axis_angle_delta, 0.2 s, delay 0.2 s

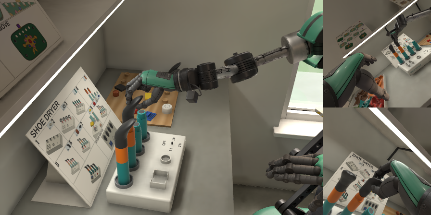R 739 -195 302, 50 -31 -81, 67 -45 59, 16, tips 15 30 124, 23 61 125, 7 61 126, -10 42 56, -22 42 51. L 553 245 312, 41 -46 -79, -52 59 -62, 96, tips 15 12 123, 21 -106 124, 4 -106 125, -13 -107 122, -28 -104 102. Base. Camera 988 580 806, -33 -77 -54, -92 39 1

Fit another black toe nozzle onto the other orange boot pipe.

right position: 0.1 0.1 -0.1; rotation: -0.76 0.18 0.63 3.6; gripper: 0.2; thumb: 0.2 2.0 -0.7; index: -0.1 -0.9 -0.4; middle: -0.1 -1.0 -0.4; ring: 0.0 0.0 0.0; little: 0.0 0.0 0.0
left position: 0.0 0.0 0.0
base: 0.0 0.0 0.0
